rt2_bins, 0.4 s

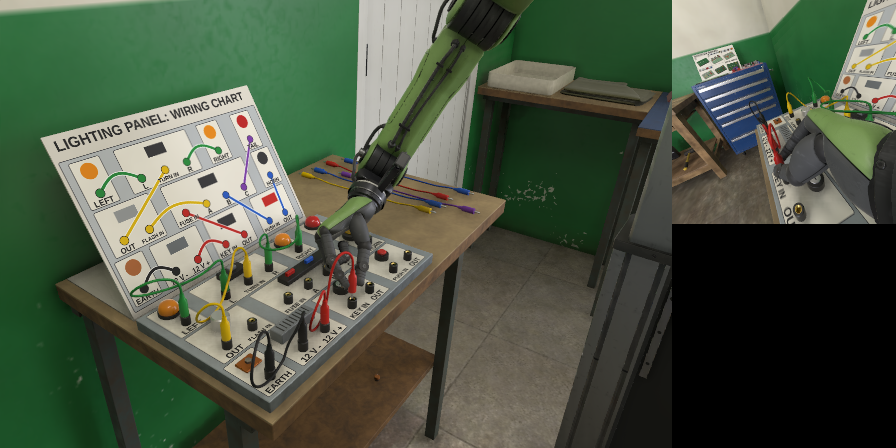R 178 -430 888, 44 62 -65, 83 -56 3, 1, tips 15 36 124, 16 58 126, 7 45 63, -10 43 55. Camera 708 -35 1332, -69 -55 -47, -63 78 1

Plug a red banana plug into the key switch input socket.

0 127 128 124 129 127 125 255 128 128 128 128 128 128 128 128 128 128 128 128
